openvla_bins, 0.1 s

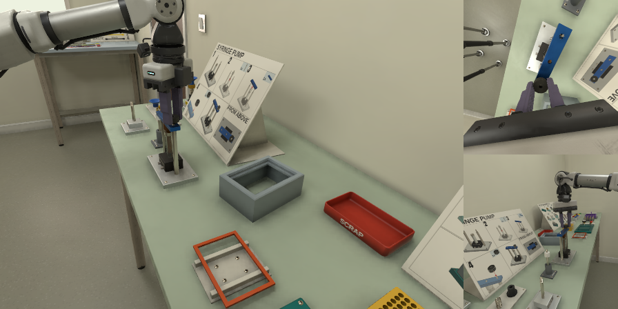R -133 -86 638, -3 88 48, 45 -41 79, 26. Base. Camera 397, 3 -88 -48

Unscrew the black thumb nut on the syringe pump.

128 128 128 128 124 126 95 128 128 128
